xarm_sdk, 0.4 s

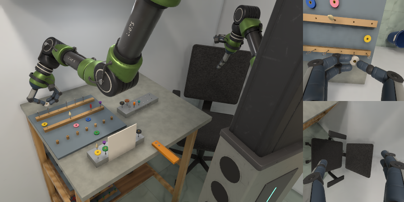R 430 -310 260, 73 -20 -65, 61 -23 76, 126, tips 0 -75 146, 12 74 147, -12 74 147. L 526 478 72, 0 0 -100, -27 96 0, 9, tips 0 15 128, 12 -13 131, -12 -9 130. Base. Camera -324 471 629, 72 -42 -55, -45 -89 9
right.set_servo_cartesian([429.9, -310.1, 260.5, 130.7, -2.9, 72.6])
right.set_gripper_position(850)
right.move_thumb(0.0, -74.9, 145.6)
right.move_index(11.5, 73.7, 146.7)
right.move_middle(-11.5, 73.7, 146.7)
left.set_servo_cartesian([526.2, 477.5, 72.1, 179.8, 0.1, -164.6])
left.set_gripper_position(61)
left.move_thumb(0.0, 15.2, 128.5)
left.move_index(11.5, -12.6, 131.1)
left.move_middle(-11.5, -9.2, 130.3)
base.move(0.0, 0.0, 0.0)

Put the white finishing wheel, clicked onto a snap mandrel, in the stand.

right.set_servo_cartesian([430.2, -310.1, 260.4, 130.6, -2.8, 72.6])
right.move_thumb(0.0, -74.8, 145.6)
right.move_index(11.5, 73.6, 146.8)
right.move_middle(-11.5, 73.6, 146.8)
left.set_servo_cartesian([526.4, 477.0, 51.8, 179.8, 0.1, -164.6])
left.set_gripper_position(0)
left.move_thumb(0.0, 4.3, 121.6)
left.move_index(11.5, -3.6, 126.7)
left.move_middle(-11.5, -3.2, 127.3)
base.move(0.1, 0.0, 0.0)
